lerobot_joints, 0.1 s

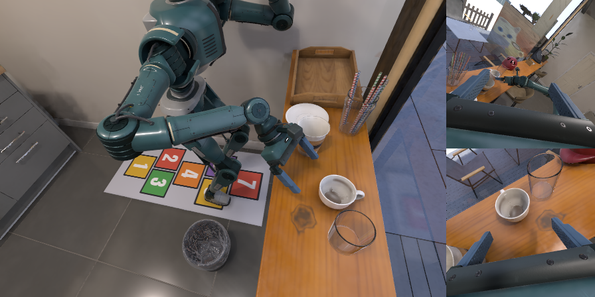R joints 107 87 -114 121 -134 60 68, 483 -434 96, 67 -24 -71, -34 -94 0, 110. L joints 74 6 -19 135 -117 92 58, 318 -23 437, 43 -89 -13, -80 -45 41, 110. Torso joints 381. Camera 423 -778 597, -26 59 -77, 96 26 -13
{"right_j1.pos": 106.9, "right_j2.pos": 86.6, "right_j3.pos": -114.0, "right_j4.pos": 121.2, "right_j5.pos": -134.0, "right_j6.pos": 60.4, "right_j7.pos": 68.1, "right_grip.pos": 100, "left_j1.pos": 73.8, "left_j2.pos": 6.5, "left_j3.pos": -19.1, "left_j4.pos": 135.5, "left_j5.pos": -117.3, "left_j6.pos": 92.3, "left_j7.pos": 58.1, "left_grip.pos": 100, "t1.pos": 380.9}

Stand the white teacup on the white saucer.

{"right_j1.pos": 106.8, "right_j2.pos": 86.0, "right_j3.pos": -113.9, "right_j4.pos": 120.6, "right_j5.pos": -133.9, "right_j6.pos": 60.3, "right_j7.pos": 68.2, "right_grip.pos": 100, "left_j1.pos": 73.7, "left_j2.pos": 6.5, "left_j3.pos": -19.1, "left_j4.pos": 135.5, "left_j5.pos": -117.3, "left_j6.pos": 92.3, "left_j7.pos": 58.1, "left_grip.pos": 100, "t1.pos": 380.9}
